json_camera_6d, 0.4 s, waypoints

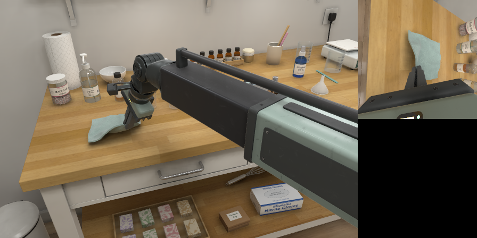R -159 14 883, -34 55 76, -48 -80 37, 4. Camera 1407, -4 -86 -51
{"arm": {"position": [-0.159, 0.014, 0.883], "rotation": [-0.809, 0.236, -0.538, -0.476, -0.800, 0.365], "gripper": 0.004}}

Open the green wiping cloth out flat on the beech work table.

{"arm": {"position": [-0.126, 0.034, 0.871], "rotation": [-0.864, 0.168, -0.474, -0.413, -0.776, 0.477], "gripper": 0.031}}
